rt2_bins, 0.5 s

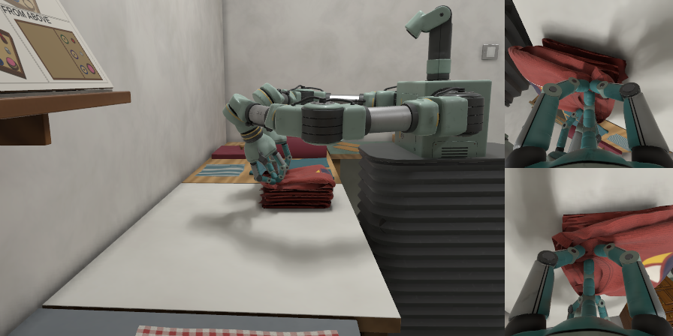R 495 -49 85, -12 9 -99, -81 56 15, 17, tips 0 -15 147, 15 9 147, -14 8 147. L 499 66 87, -40 -28 -87, 71 50 -49, 2, tips 0 10 143, 8 -3 142, -8 -4 142. Base. Camera 501 1302 368, 5 -98 -20, -100 -5 -2

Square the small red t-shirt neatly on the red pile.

0 132 124 128 128 128 128 255 128 134 128 124 126 128 134 125 129 131 130 125 128 128 128 246 128 128 128 127 128 128 128 128 128 128 128 128
